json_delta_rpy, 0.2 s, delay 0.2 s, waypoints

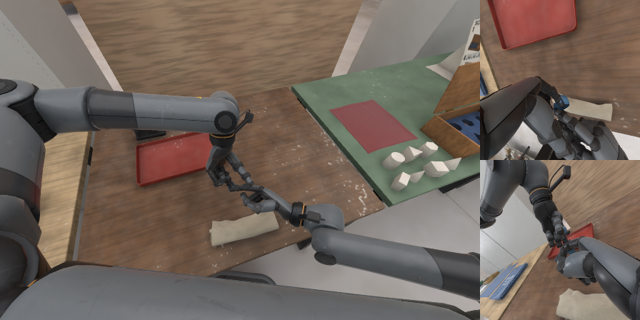R 310 24 132, -39 89 -24, 92 40 -1, 0, tips 35 77 94, 30 110 121, 6 41 65, -13 38 59. L 375 46 148, -61 -52 -60, -10 -70 71, 56, tips 10 17 119, 25 -66 125, 6 -44 75, -13 -40 66. Base. Head 6 54. Camera 123 7 632, 58 6 -81, 10 -100 0

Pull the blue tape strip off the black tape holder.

{"right": {"position": {"x": -11.4, "y": -6.1, "z": -17.1}, "rotation": {"roll": 0.0, "pitch": -0.2, "yaw": 0.0}, "thumb": {"thumb_x": -0.1, "thumb_y": -0.1, "thumb_z": 0.0}, "index": {"index_x": -0.2, "index_y": -0.5, "index_z": 0.2}, "middle": {"middle_x": 0.0, "middle_y": -0.3, "middle_z": 0.3}, "ring": {"ring_x": 0.4, "ring_y": 0.1, "ring_z": -0.1}}, "left": {"position": {"x": -0.2, "y": -0.2, "z": -0.3}, "thumb": {"thumb_x": -0.4, "thumb_y": -0.2, "thumb_z": 0.2}, "index": {"index_x": 0.1, "index_y": -0.3, "index_z": 0.1}, "middle": {"middle_x": 0.0, "middle_y": 0.0, "middle_z": 0.1}, "ring": {"ring_x": -0.2, "ring_y": 0.0, "ring_z": 0.1}}, "base": {"forward": 0.2, "left": 0.0, "turn_left": 0.0}}
